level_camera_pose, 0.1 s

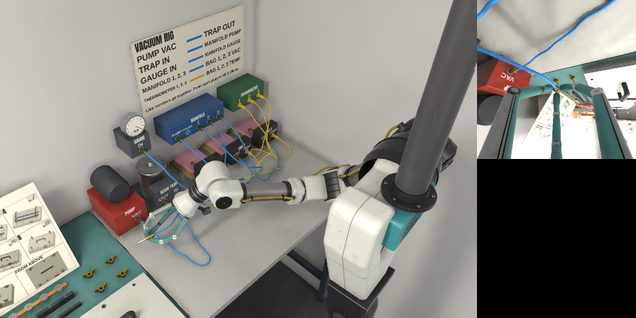R -274 1004 832, -72 68 -16, -8 -30 -95, 12, tips 0 -13 199, 12 8 199, -9 6 199. Base. Camera 1101, 0 64 77, 100 0 0
R432751458428568484492470405012t500500500i500500500m500500500 B500500500

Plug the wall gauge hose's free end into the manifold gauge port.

R432747459425565495479469407000t500506498i493492497m502500500
